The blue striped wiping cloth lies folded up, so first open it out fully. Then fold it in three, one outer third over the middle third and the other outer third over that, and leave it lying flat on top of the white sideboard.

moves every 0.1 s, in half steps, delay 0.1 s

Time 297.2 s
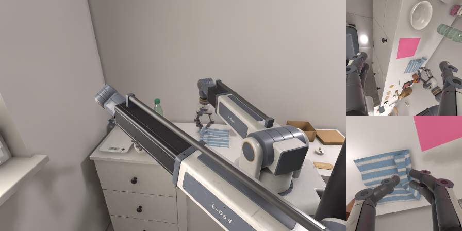C527 R534648493499600504410498544013t500485646i512515647m488515647e541588466 L460613430530583547493453588126t500575645i512426647m488426647e459566383

R496514502506536503500t500503499i500498499m500497499
R496514504507536505500t500513494i500490496m500490496
R496514504507536505500t500504499i500497499m500497499
R496514502507536505500t500510496i500492497m500492497
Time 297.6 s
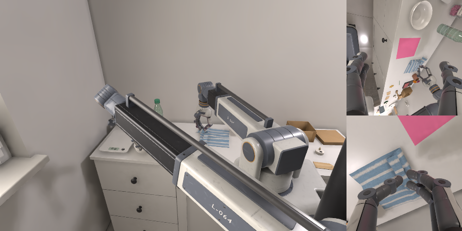C527 R533652494498600509425493566000t500494642i512508644m488508644e541591464 L460613430530583547493453588126t500575645i512426647m488426647e459566383

R496514502509536505500t500494503i500502502m500503502
R496514504509536507500
R496514504507536507500
R496514504505536508500i500502501
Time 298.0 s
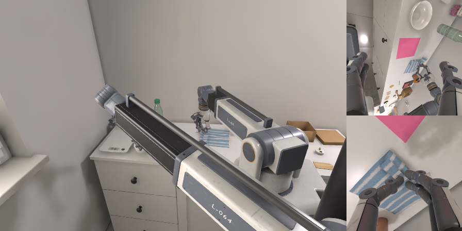C527 R532655495497599514443486581002t500490645i512509646m488509646e541593463 L460613430530583547493453588126t500575645i512426647m488426647e459566383

R496516502507536507500
R496514502507534507500
R496514504507534509500
R496514504507532509500
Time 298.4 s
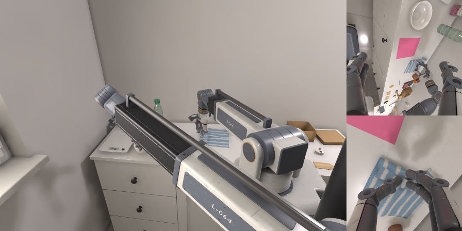C527 R531659497496598519467480592005t500488645i512510646m488510646e541597461 L460613430530583547493453588126t500575645i512426647m488426647e459566383

R498506500505522506500
hold
R500496498
hold
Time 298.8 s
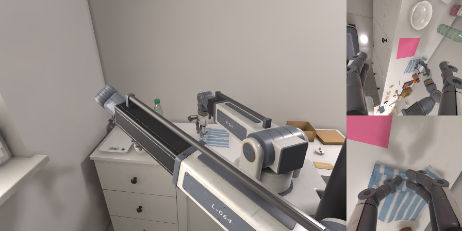C527 R530661497495597522480477595005t500488645i512510646m488510646e541599459 L460613430530583547493453588126t500575645i512426647m488426647e459566383

R502500498
R502512498
R502524500
R500532500
R500530498t500497500i500503500m500503500
